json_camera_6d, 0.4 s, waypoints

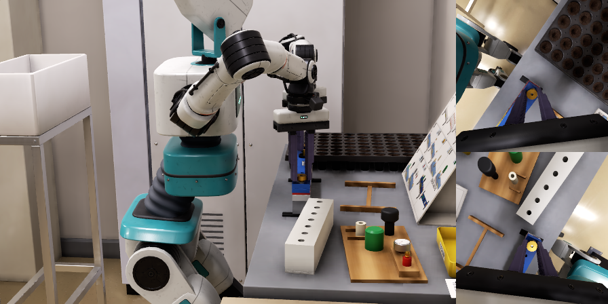R 182 57 1762, 3 97 25, -98 7 -18, 25. L 222 -20 2053, 3 97 25, 81 -17 56, 27. Base. Camera 615, -3 -97 -25
{"right": {"position": [0.182, 0.057, 1.762], "rotation": [0.189, 0.242, -0.952, -0.982, 0.074, -0.176], "gripper": 0.025}, "left": {"position": [0.222, -0.020, 2.053], "rotation": [-0.582, -0.187, 0.792, 0.813, -0.169, 0.558], "gripper": 0.027}, "base": [0.000, 0.000, 0.000]}

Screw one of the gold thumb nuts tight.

{"right": {"position": [0.181, 0.057, 1.762], "rotation": [0.122, 0.247, -0.961, -0.992, 0.057, -0.112], "gripper": 0.036}, "left": {"position": [0.221, -0.019, 2.053], "rotation": [-0.524, -0.204, 0.827, 0.852, -0.154, 0.501], "gripper": 0.037}, "base": [0.000, 0.000, 0.000]}
